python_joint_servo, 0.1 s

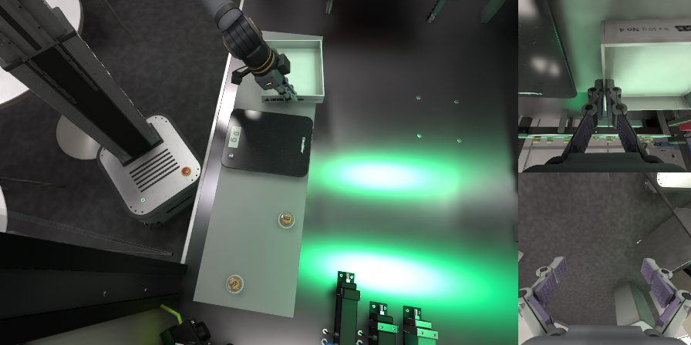R joints -18 83 89 84 -72 -1, 393 -548 174, 0 0 -100, 0 100 0, 106. L joints -14 34 97 8 -67 63, 423 465 33, 30 38 -88, -79 61 0, 2. Torso joints 869. Camera 755 146 717, -29 17 -94, 59 81 -3
right.servo_j([-0.320, 1.453, 1.554, 1.459, -1.249, -0.017])
right.gripper.move(0.106)
left.servo_j([-0.251, 0.601, 1.695, 0.137, -1.163, 1.107])
left.gripper.move(0.002)
torso.move(0.869)

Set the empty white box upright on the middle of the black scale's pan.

left.servo_j([-0.252, 0.604, 1.699, 0.139, -1.166, 1.108])
left.gripper.move(0.000)
